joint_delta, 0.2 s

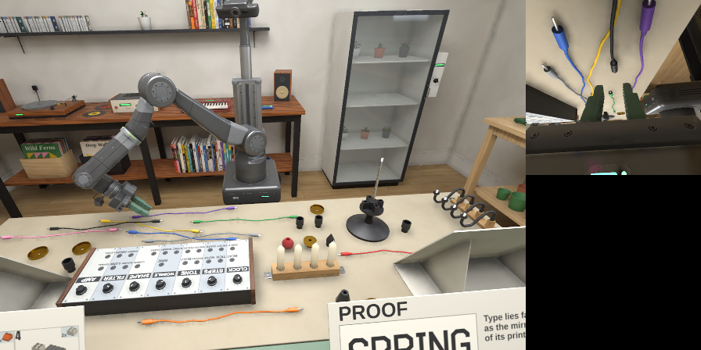R joints 58 60 63 20 96 26, 309 -397 62, -2 69 -73, -100 -2 0, 26. Torso joints 455. Base. Camera 1155 0 668, -87 4 -49, 6 100 -2

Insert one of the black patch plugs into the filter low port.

R497515523502470491500 B500500500
